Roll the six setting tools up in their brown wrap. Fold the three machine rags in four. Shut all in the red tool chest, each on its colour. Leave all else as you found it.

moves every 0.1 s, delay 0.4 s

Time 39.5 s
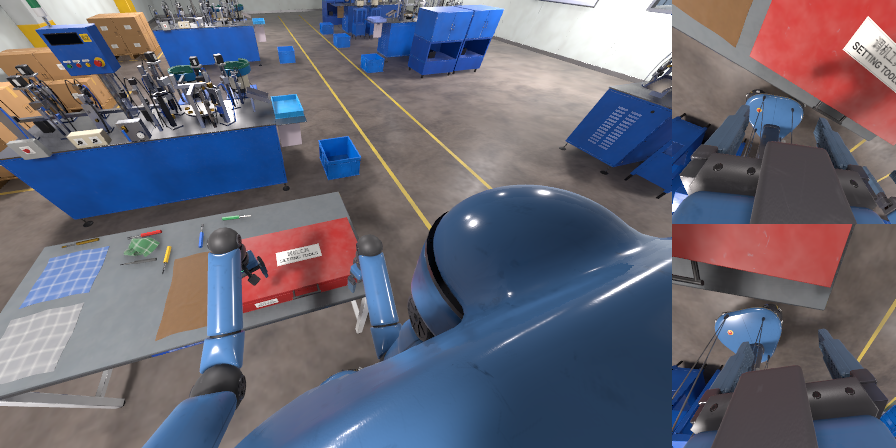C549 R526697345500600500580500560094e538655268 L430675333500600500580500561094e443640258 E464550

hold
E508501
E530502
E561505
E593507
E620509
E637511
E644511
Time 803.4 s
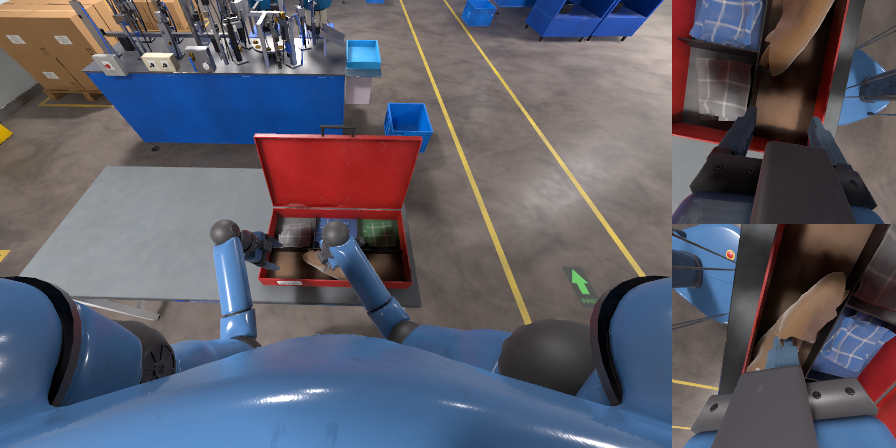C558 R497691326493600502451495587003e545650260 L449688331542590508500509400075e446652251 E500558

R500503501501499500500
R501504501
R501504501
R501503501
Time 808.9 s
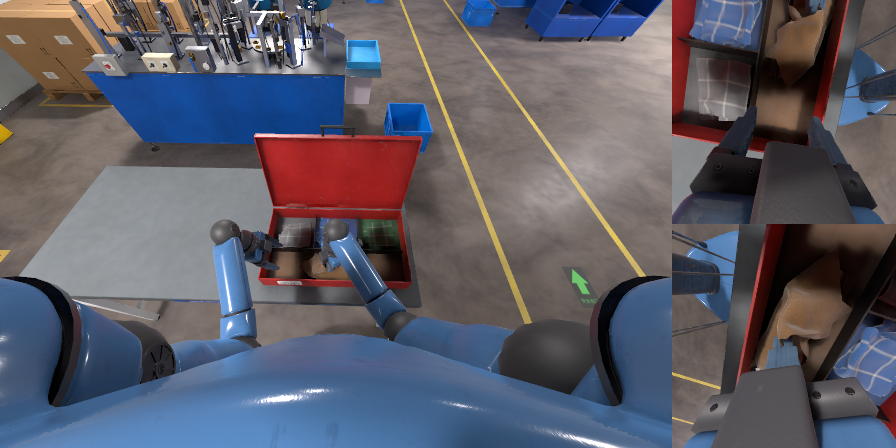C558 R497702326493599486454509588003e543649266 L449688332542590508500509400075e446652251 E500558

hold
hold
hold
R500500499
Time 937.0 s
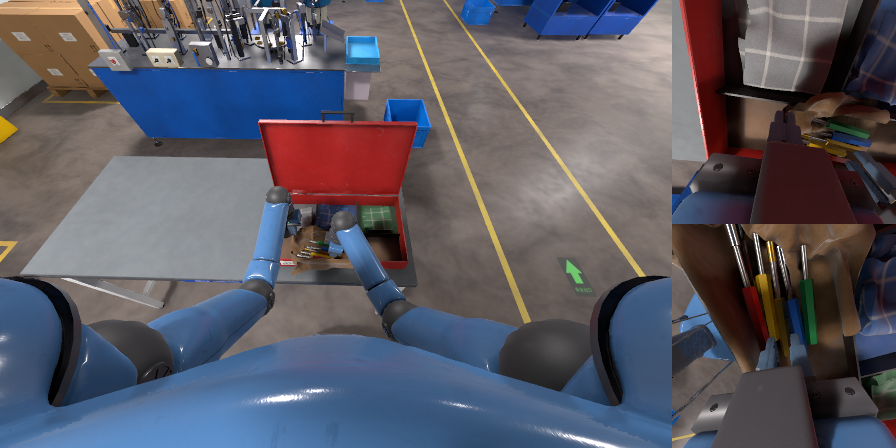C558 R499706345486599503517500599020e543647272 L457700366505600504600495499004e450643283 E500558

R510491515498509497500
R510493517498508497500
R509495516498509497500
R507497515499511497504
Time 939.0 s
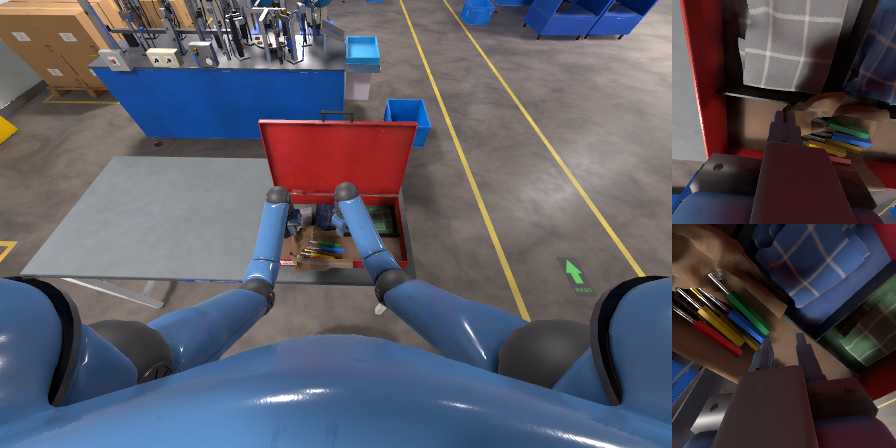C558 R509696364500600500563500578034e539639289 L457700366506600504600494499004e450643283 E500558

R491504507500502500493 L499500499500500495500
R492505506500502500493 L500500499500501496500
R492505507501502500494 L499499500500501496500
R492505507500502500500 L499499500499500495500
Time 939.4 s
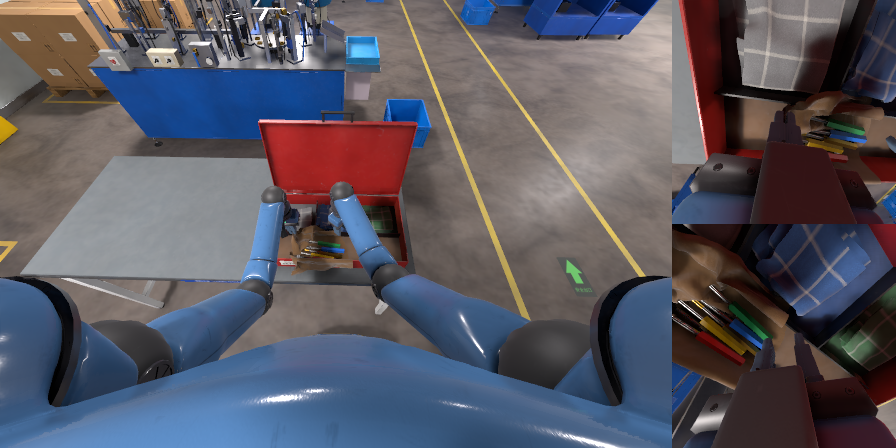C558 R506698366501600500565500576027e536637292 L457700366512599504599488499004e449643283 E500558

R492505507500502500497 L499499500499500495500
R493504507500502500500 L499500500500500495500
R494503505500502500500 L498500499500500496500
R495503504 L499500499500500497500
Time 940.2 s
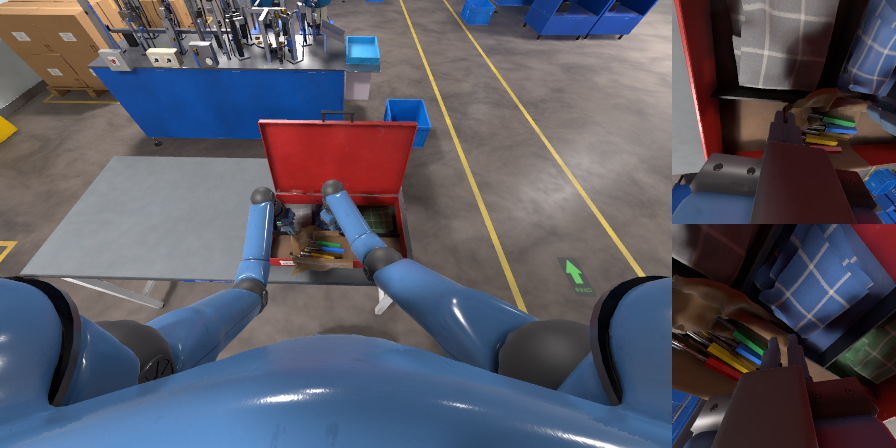C558 R499702372501600500570499572014e531629300 L456700366525597504597475498004e446643284 E500558

hold
hold
R501499500501500500495
hold
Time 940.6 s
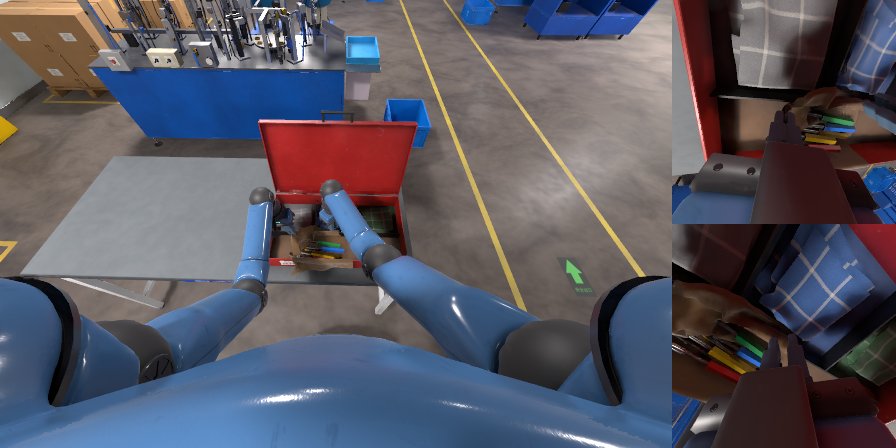C558 R498703372501600500570499571014e530628302 L456700366526596504596474498004e446643284 E500558

R500500500
hold
hold
hold
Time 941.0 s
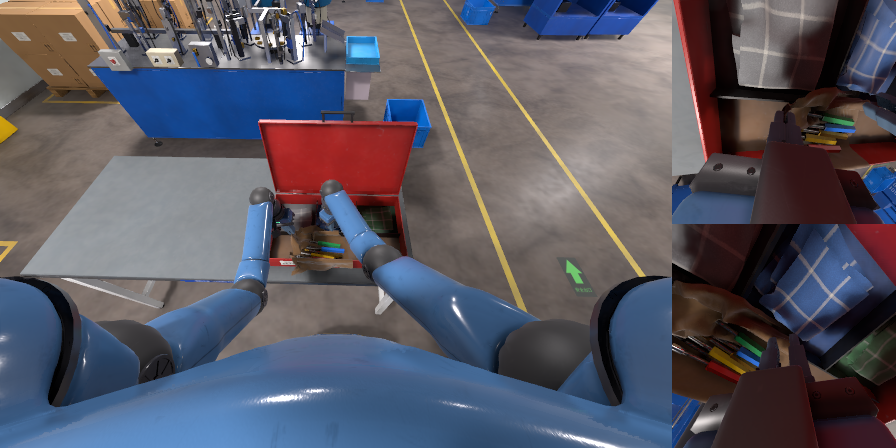C558 R498703372501600500570499571017e530628301 L456700366526596504596474498004e446643284 E500558

R500501500
R500502500
R500503500499499501500
R500504500
R500504500500500500500
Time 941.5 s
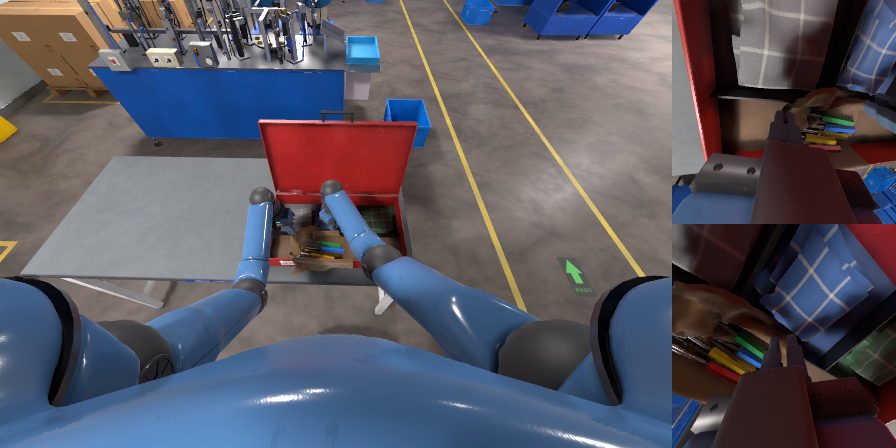C558 R498703373501600500570499571012e530628301 L456700366526596504596474498004e446643284 E500558

R500505500
R500504500
R500504500
R500504500
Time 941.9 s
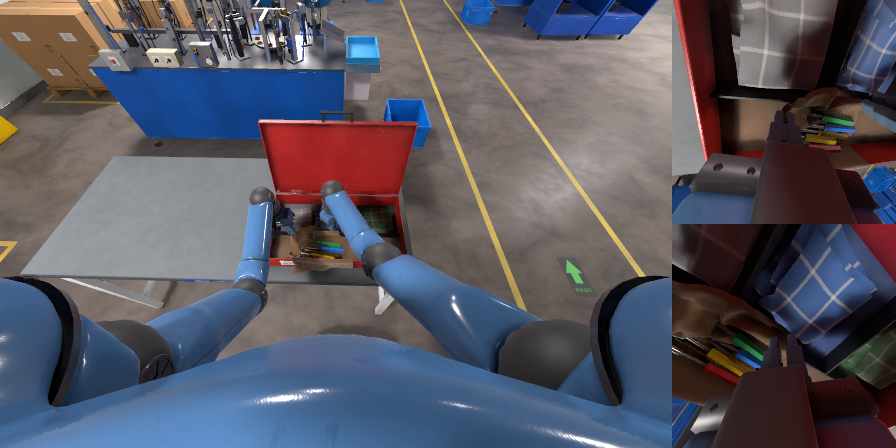C558 R498705373500600500570500572012e530627302 L456700366526596504597474498004e446643284 E500558

R500503501500500501500
R500500500500500500500
hold
hold
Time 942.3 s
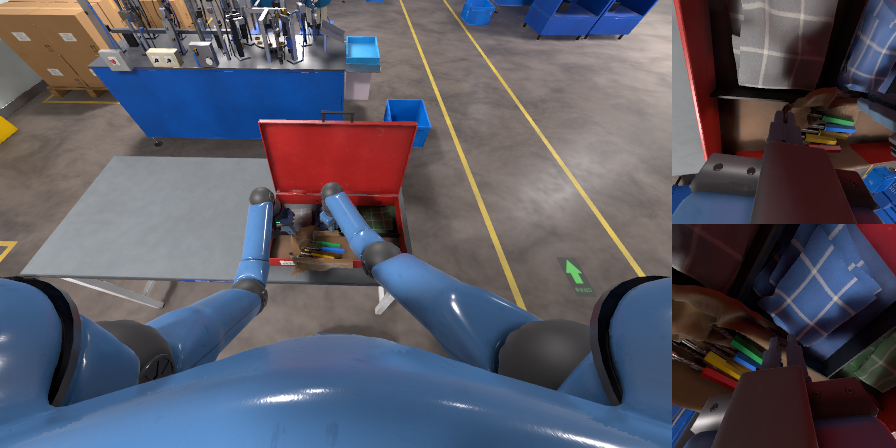C558 R498707373501600500570500572012e530626303 L456700366526596504597474498004e446643284 E500558

hold
hold
hold
hold
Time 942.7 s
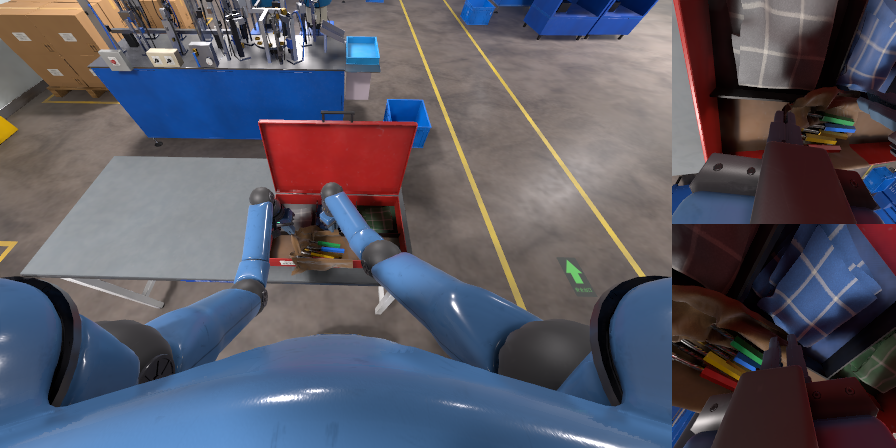C558 R498707373501600500570500572012e529626303 L456700366526596504597474498004e446643284 E500558

R500500498500500501500
R500500496
R501501495
R501501493
R501501493
R501501493
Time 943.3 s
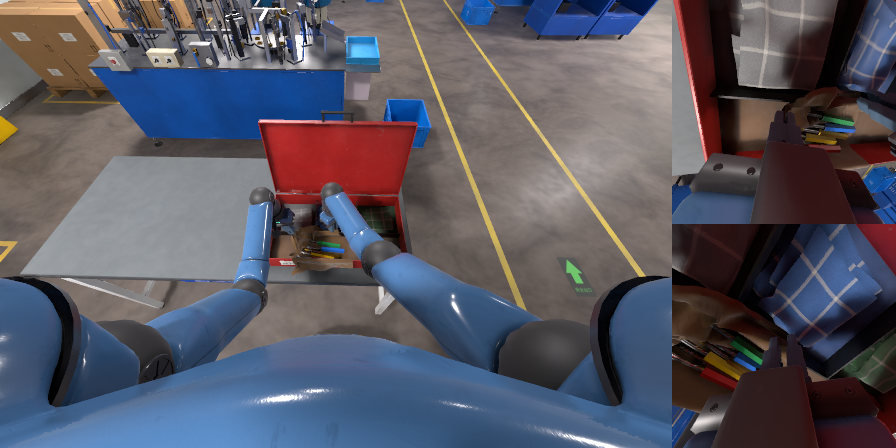C558 R498707373500600500570500572012e530627303 L456700366526596504596474498004e446643284 E500558

R501501493
R500501493
R500501493
R500501493
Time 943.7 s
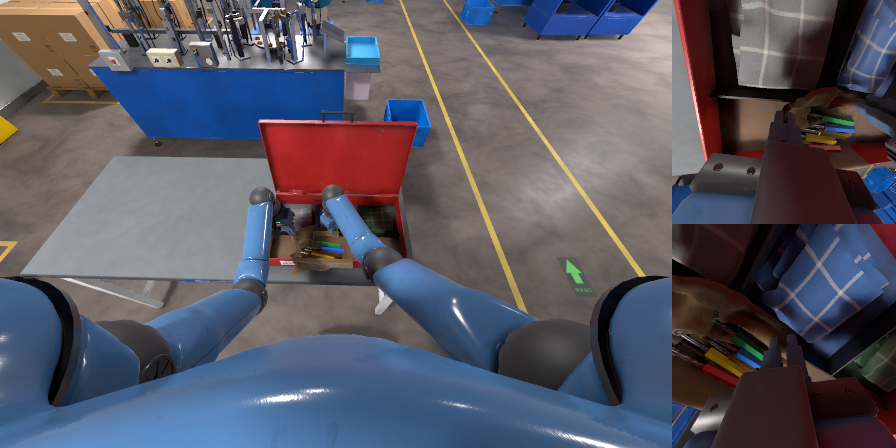C558 R498707370500600500570500572012e531630300 L456700366526596504596474498004e446643284 E500558

R500501493
R500501493
R500501495
R500501497
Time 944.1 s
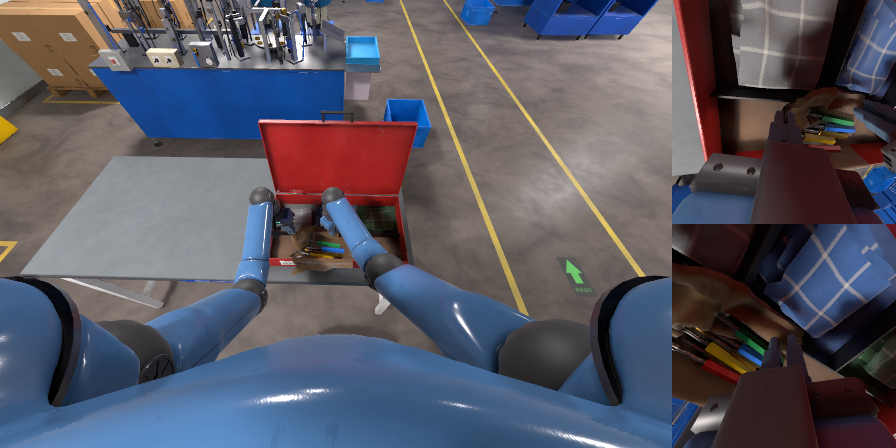C558 R498707368500600500570500572012e532632297 L456700366526596504596474498004e446643284 E500558

R500501498
hold
hold
hold
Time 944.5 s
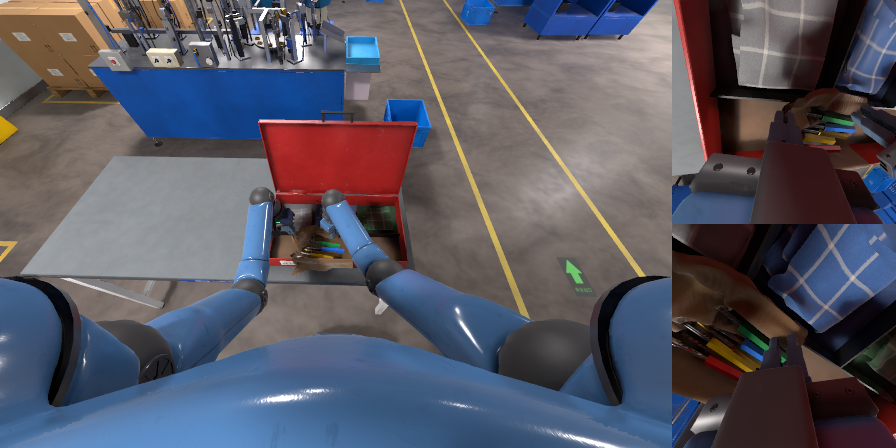C558 R499707365500600500570500572012e533634294 L456700366526596504597474498004e446643284 E500558

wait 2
R500498499500502500505
R501494500500505500500
R501490501500507499500
R500489501500509499503
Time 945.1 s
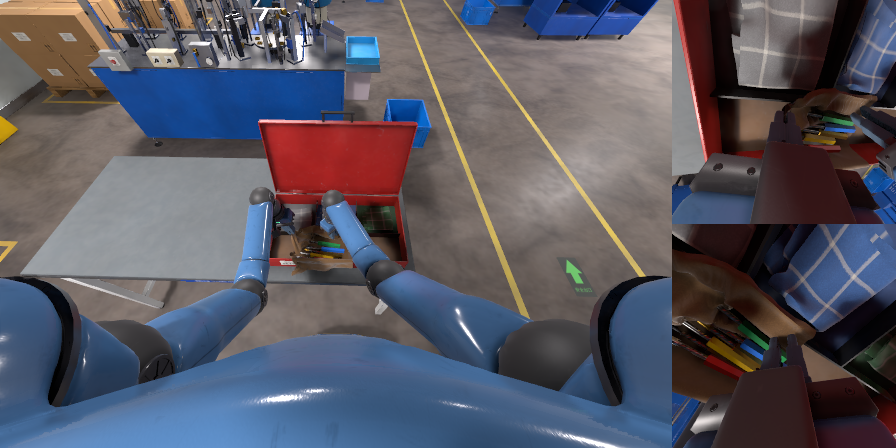C558 R499707365500600500570500572012e533634294 L456700366526596504597474498004e446643284 E500558

R500491501500511500500
R501494502500513500504
R502496503500514500500
R502496504500515500503
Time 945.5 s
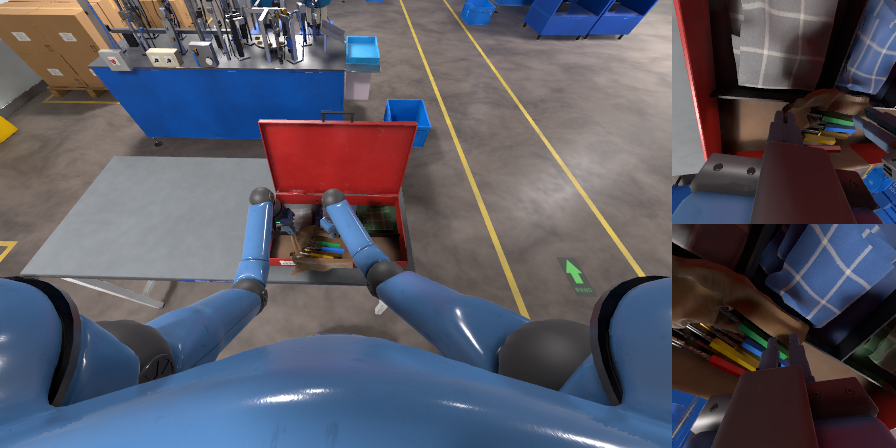C558 R499704365500600500574500567017e533635293 L456700366526596504596474498004e446643284 E500558

R502496504500515500500
R502497504500514500504
R501498504500514500500
R501499505500515500503
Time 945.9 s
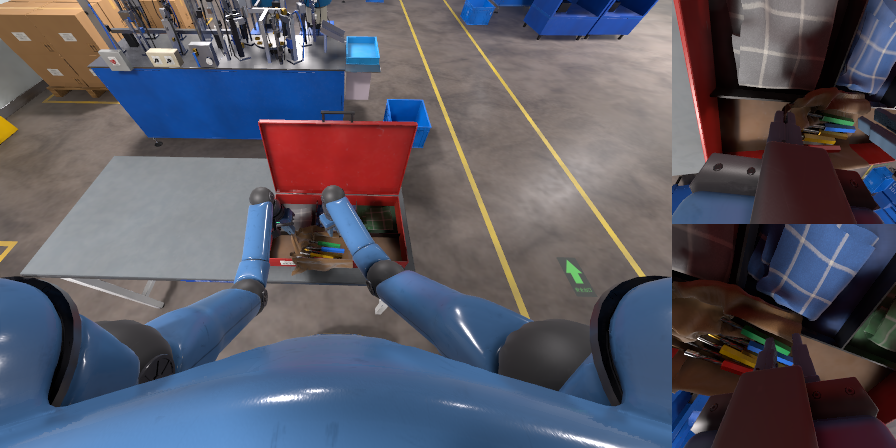C558 R499702366501600500586499551025e533635294 L456700366526596504596474498004e446643284 E500558

R502500505500515500500
R502502504500514500503
R501504504500514500500
R501506503500514500500
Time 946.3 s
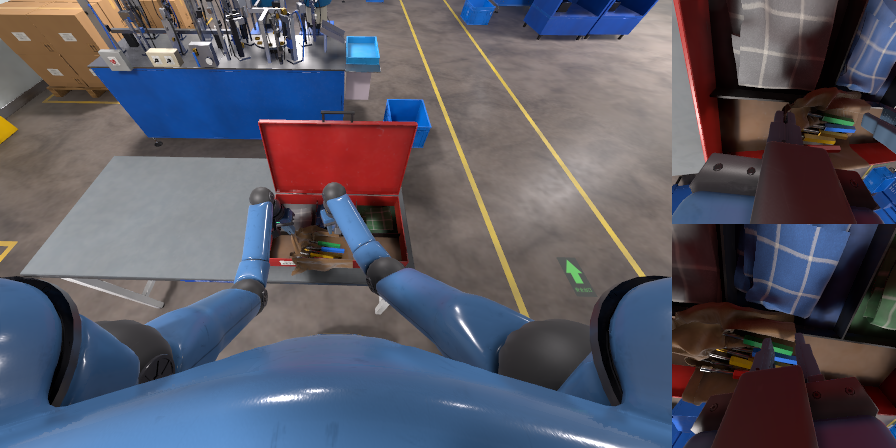C558 R500700367501600500595499531032e533633296 L456700366526596504597474498004e446643284 E500558

R500507501500509500500
R499507500500504500500
R499506500
R500505500
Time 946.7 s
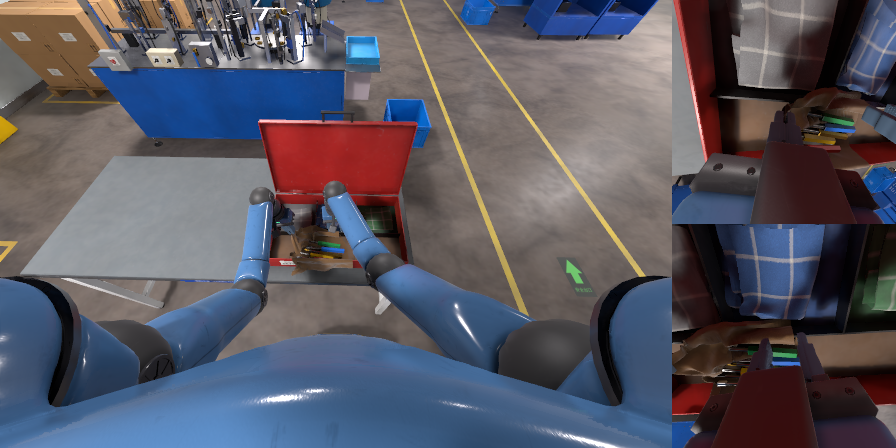C558 R500701370501600500600499508038e532632298 L456700366526596504597474498004e446643284 E500558

R500503499
hold
hold
hold
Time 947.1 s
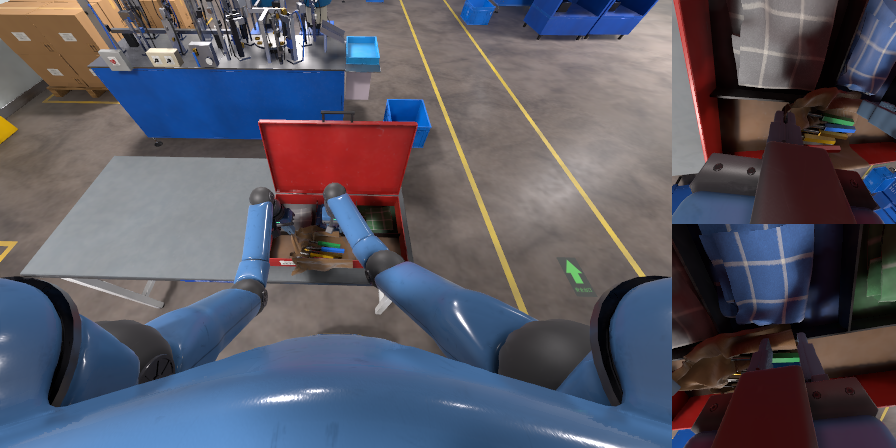C558 R500705370501600499600499499038e532631299 L456700366526596504597474498004e446643284 E500558

R500500502
R500502505
R500502506
R500502503
R500502500
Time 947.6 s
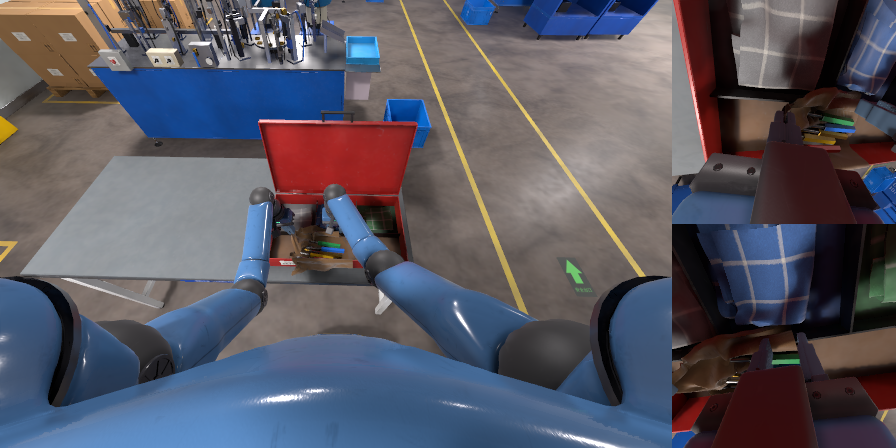C558 R500705370501600499600499499038e532631299 L456700366526596504597474498004e446643284 E500558

R500502500
R500502500
R500503499
hold
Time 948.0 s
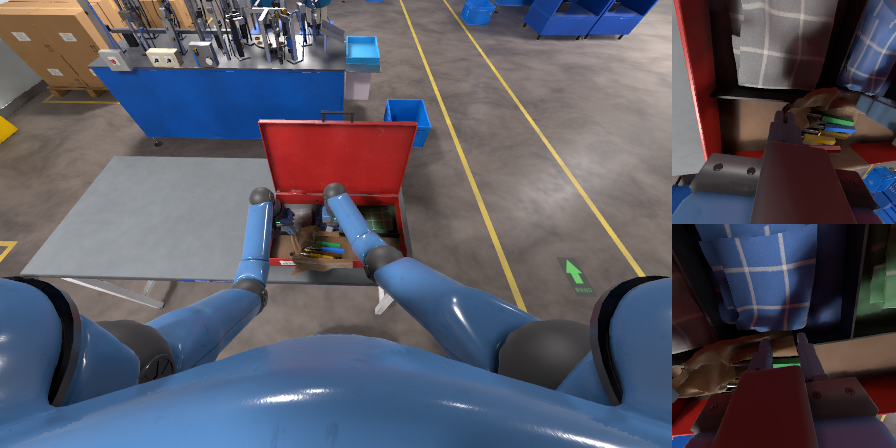C558 R500706372501600499600499499038e531629301 L456700366526596504597474498004e446643284 E500558

hold
R501503498
R501503496
R500503495
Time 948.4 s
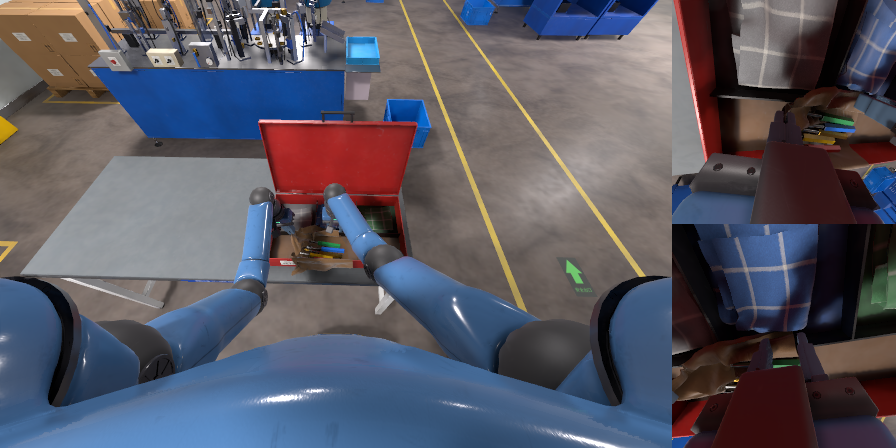C558 R500707372500600500600500499038e531628302 L456700366526596504597474498004e446643284 E500558

R500503494
R501503494
R501503494
R501503494
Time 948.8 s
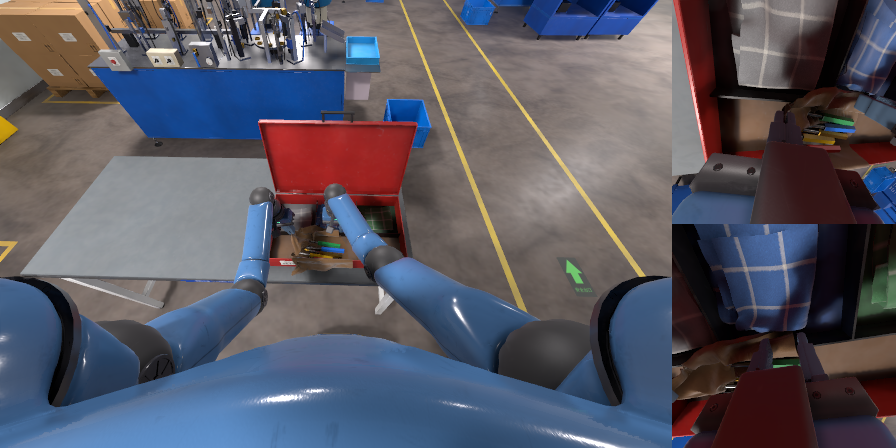C558 R500707371500600500600500499038e531629301 L456700366526596504597474498004e446643284 E500558

R501503493
R501503493
R500503494
R500503495500500500495
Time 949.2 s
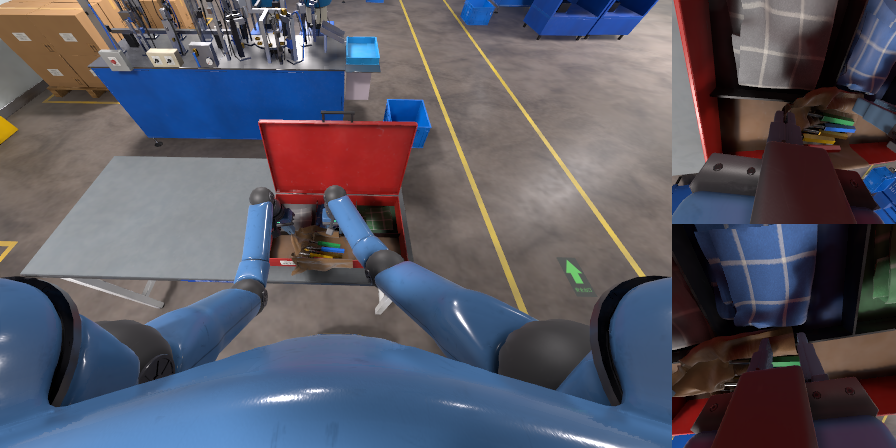C558 R500707370500600500600500499038e532631299 L456700366526596504597474498004e446643284 E500558

hold
R501503498499500499500
R501503498499500499505
hold
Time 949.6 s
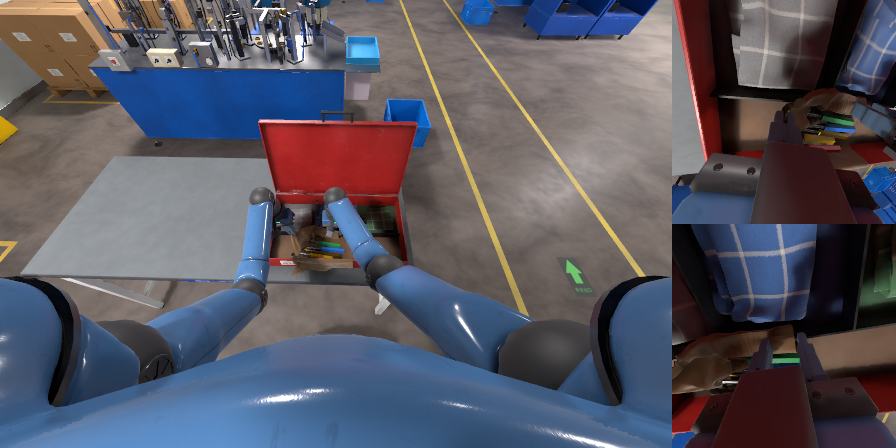C558 R500707368500600500600500499038e533633297 L456700366526596504597474498004e446643284 E500558

hold
R502502499499500499496
hold
R501503499500500499495
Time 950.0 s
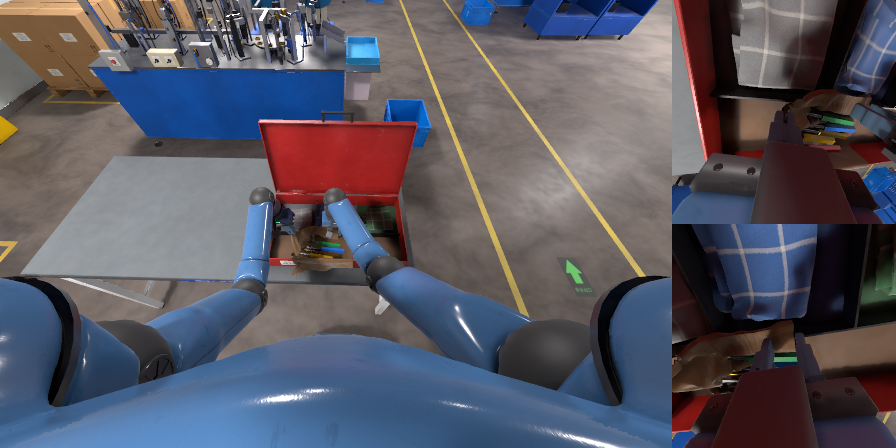C558 R500707367500600500600500499033e533633296 L456700366526596504597474498004e446643284 E500558

hold
hold
hold
R502502499499500500496
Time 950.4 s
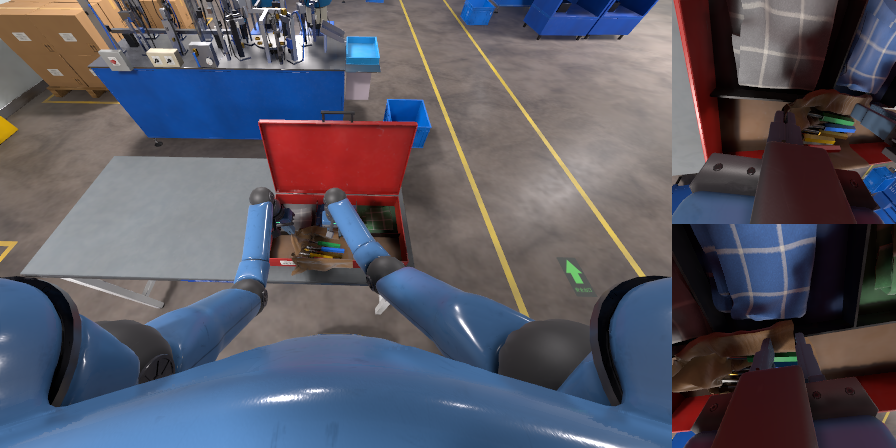C558 R500707367500600500600500499032e533633296 L456700366526596504597474498004e446643284 E500558

hold
R501503499
hold
hold
R501502499
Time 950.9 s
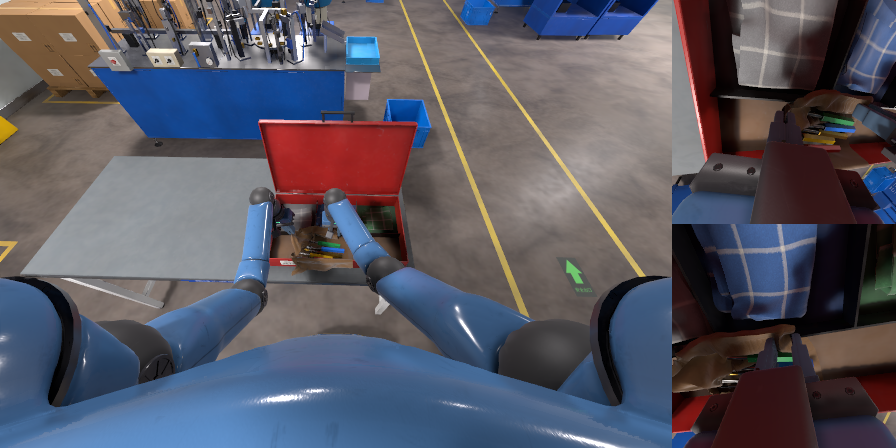C558 R500707367500600500600500499024e533633296 L456700366526596504596474498004e446643284 E500558

R501502499499500499495
hold
R501503499
hold
hold
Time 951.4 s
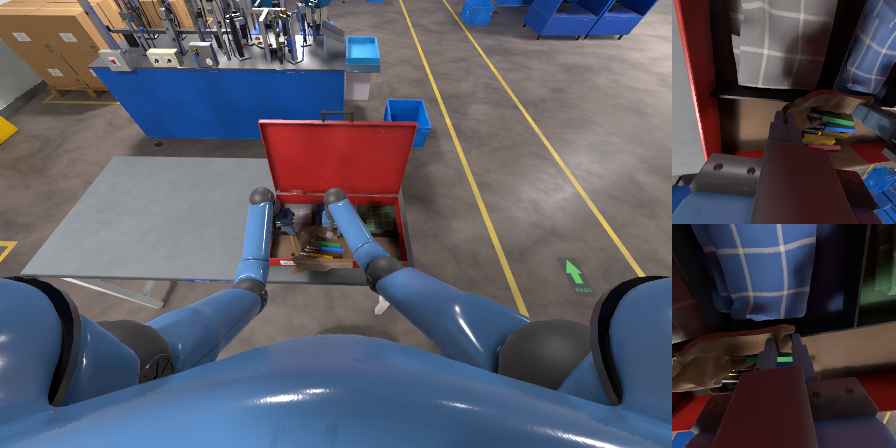C558 R500707367500600500600500499024e533633296 L456700366526596504597474498004e446643284 E500558

R501502499
R501502499500500499495
R501503499
hold
hold
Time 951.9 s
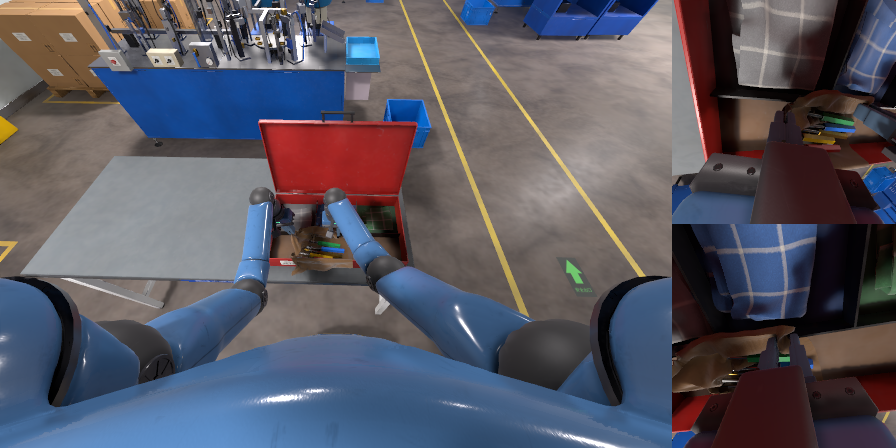C558 R500707367500600500600500499019e533633296 L456700366526596504597474498004e446643284 E500558

R501503499499500500496
hold
R502502499499500500497
hold
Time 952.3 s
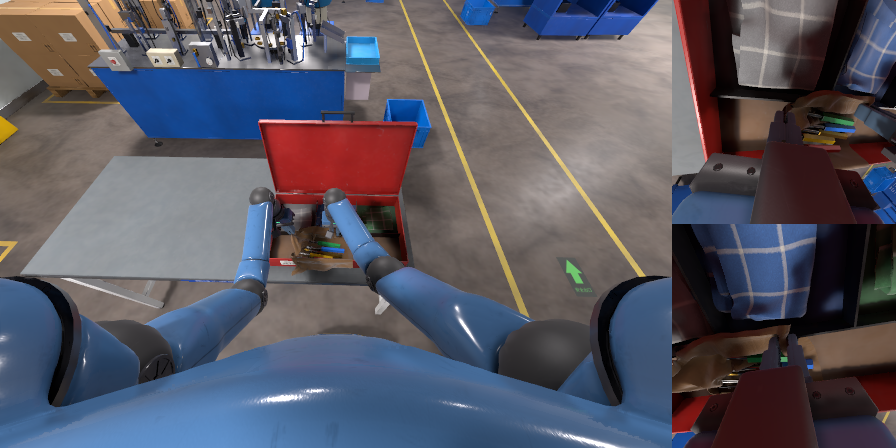C558 R500707367500600500600500499014e533633296 L456700366526596504596474498004e446643284 E500558

R501503499500500499500
hold
R501502499500500500497
hold
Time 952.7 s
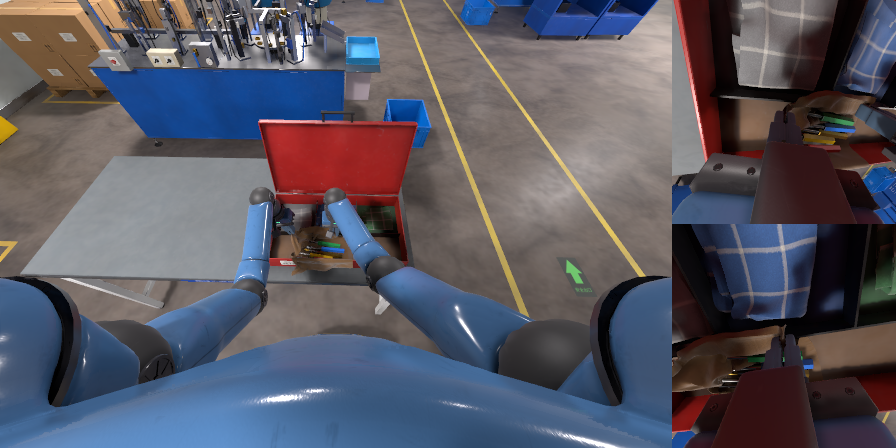C558 R500707367500600500600500499008e533633296 L456700366526596504596474498004e446643284 E500558

R501503499499500500497
hold
hold
hold
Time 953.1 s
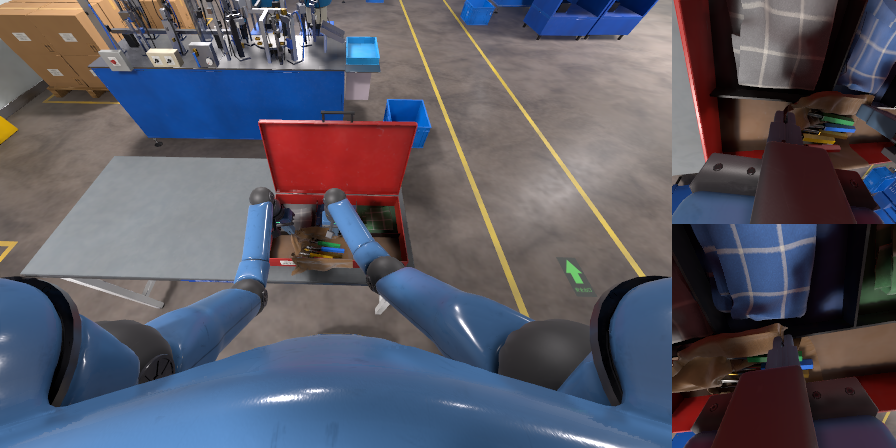C558 R500707367500600500600500499003e533633296 L456700366526596504597474498004e446643284 E500558

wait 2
R502499500500500500500 L500499501
R503496500501500500500 L500498501500500501500
R503492501 L501497501500500502500
R504490501502500501500 L502497500500500502500
R505491501502500502500 L502497500500500502500
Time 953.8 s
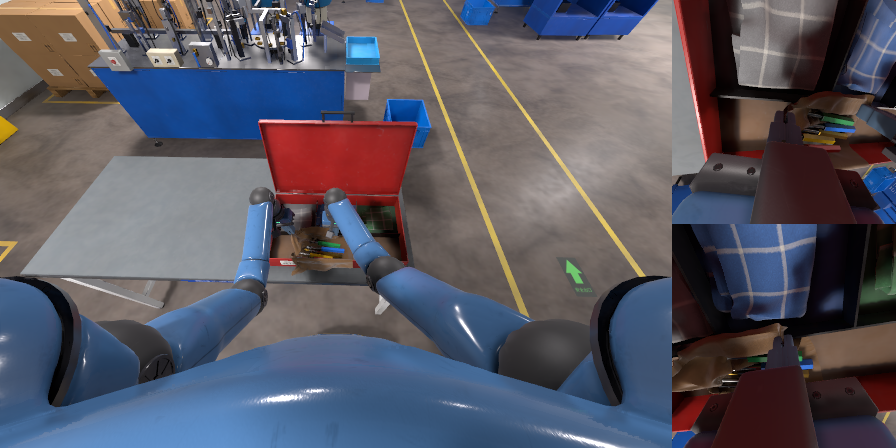C558 R500707367500600500600500499003e533633296 L456700366526596504597474498004e446643284 E500558

R505493501502500501500 L502498500500500503500
R505494503503500501500 L502498501500500503500
R506496504503500501500 L501498502501500502500
R507498505504500501500 L501498502501500502500
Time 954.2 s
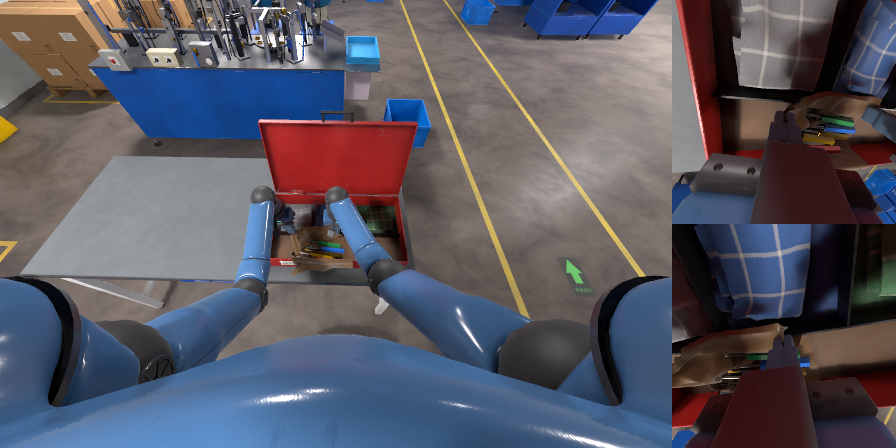C558 R501704367499600502600501499003e534635294 L456699366524597504597476498004e446643284 E500558

R508498507504500501500 L502498502500500502500
R508498508504500501500 L503498503500500502500
R507499508504500502500 L503499504501500503500
R506499509505500502500 L503499504501500503500
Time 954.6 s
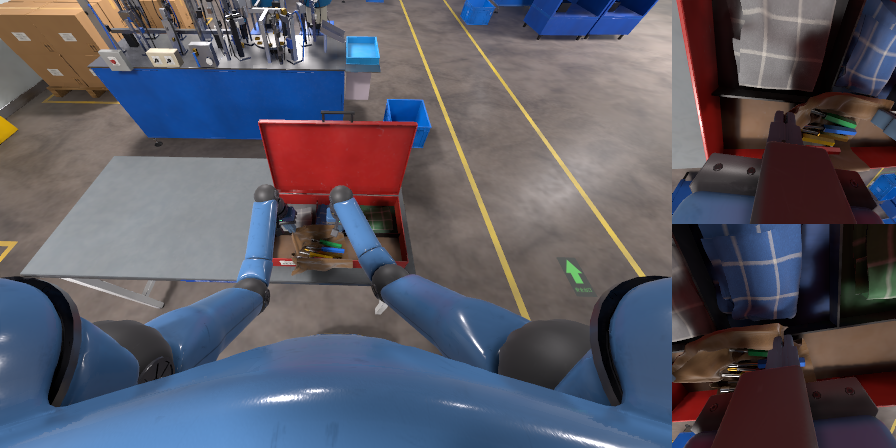C558 R504701368497600506600503499003e536637292 L457698367520598504598480498004e447643284 E500558

R505499509505500501500 L503499504501500502500
R503499509504500500500 L502499503501500502500
R502499509504500500500 L502500503
R501500510504500500500 L502500503500500501500
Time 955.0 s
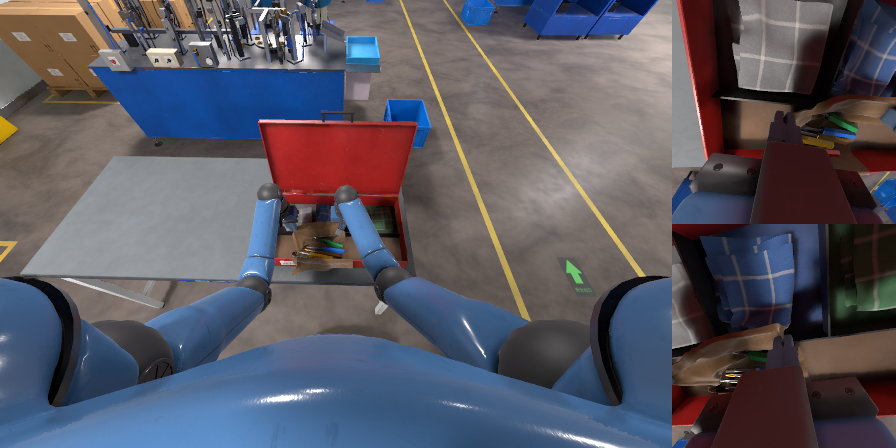C558 R507701372495599512600505499003e539638291 L458698368516599505599484498004e448642285 E500558

R501501510504500500500 L502500502500500501500
R502500511504500501500 L502500501501500501500
R502500511504500501500 L501500501501499501500
R501501510504500500500 L501500501
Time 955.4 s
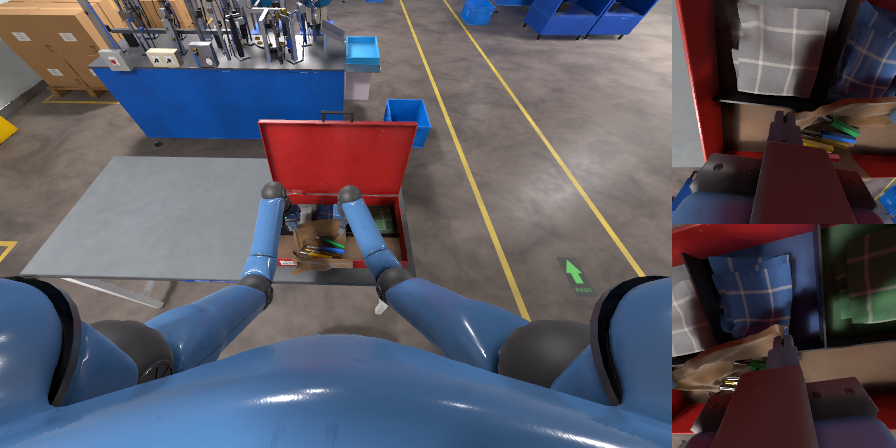C558 R509701376494598519600506500003e539638291 L459697370514599506599487498004e449642286 E500558

R501502509504500500500 L501501502500500501500
R501501507503500500500
R501501506502500500500 L501500501501500501500
hold
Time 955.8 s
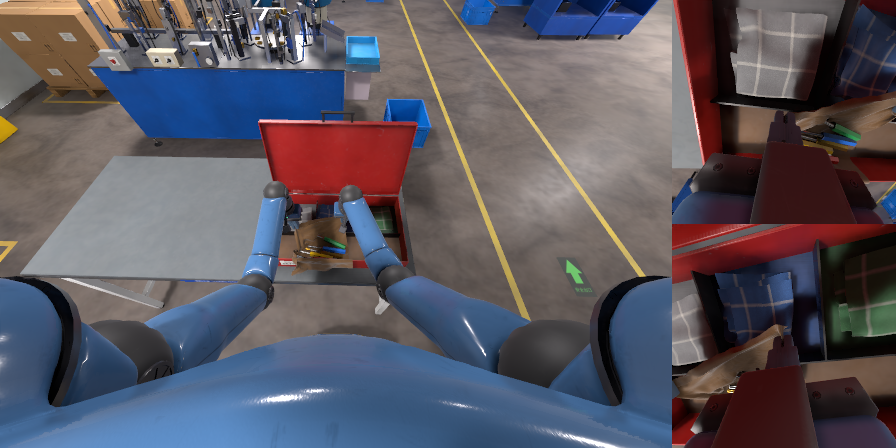C558 R509701381493597524600507500003e540638292 L460697371512599507599488499004e450642287 E500558

L500500500
hold
hold
hold
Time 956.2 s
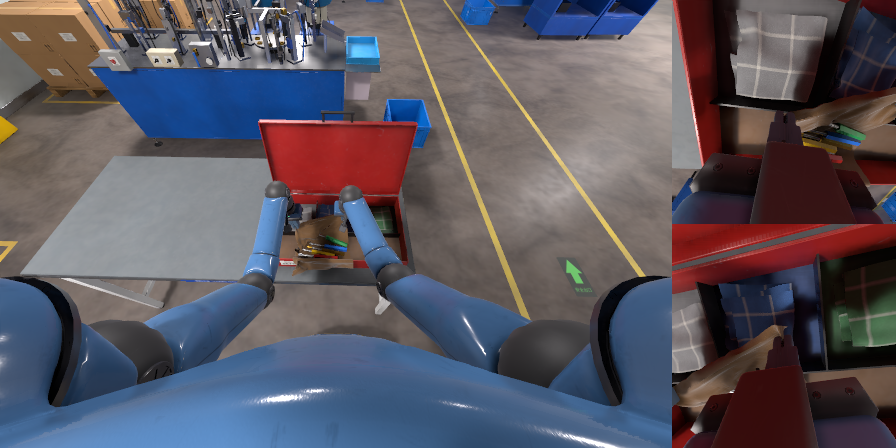C558 R509702384493596528600507501003e540637293 L460698372511599507599489499004e450641287 E500558

hold
hold
hold
hold
hold
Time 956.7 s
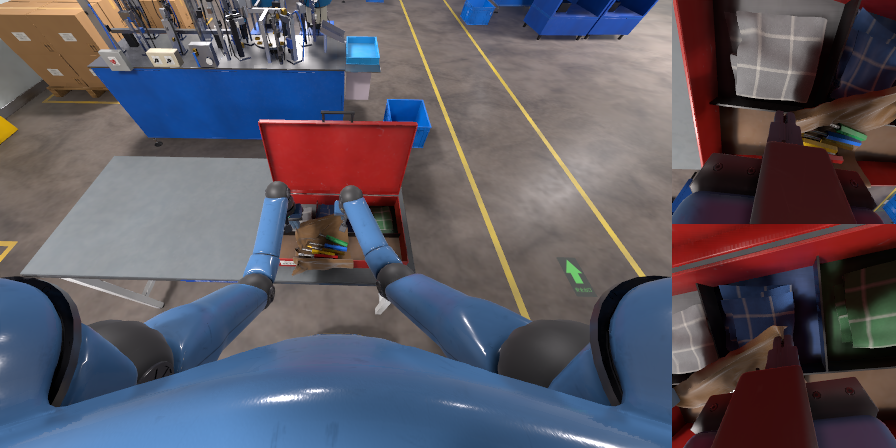C558 R509702384493596528600507500003e540637293 L460698372511599508599489499004e450642287 E500558

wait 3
R500497498501500500500 L499499499
R500494495502500500500 L499498499502500500500
R499491492503500500500 L498497498504501500500
R499490490503500500500 L497497497504501501500
R499490489503500500500 L497496496504500501500
R498491489503500500500 L498497496504500500500
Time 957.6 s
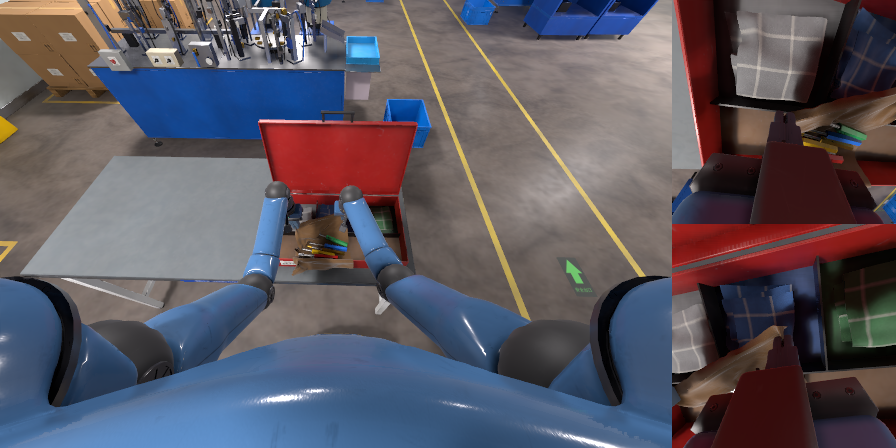C558 R509701384493595529600507501003e540637292 L460698371511599508599489499004e450642287 E500558

R498492489503500500500 L498497496505500500500
R499492489503500500500 L498498495505500500500
R500492489503500500500 L498497495505500500500
R501492488503500500500 L498496494505500500500
